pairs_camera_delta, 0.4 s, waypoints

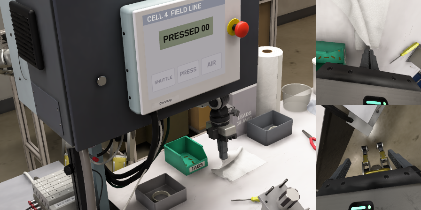R -365 -19 1947, 6 90 44, -98 -2 18, 110. L 229 177 1780, 13 94 32, 51 21 -83, 2. Camera 1033, -6 -90 -44

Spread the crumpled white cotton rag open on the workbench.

R: position x=+0 y=+0 z=+0 | L: position x=+13 y=+40 z=-8 rotation rx=-3.3 ry=-1.8 rz=-4.0 grip=-2
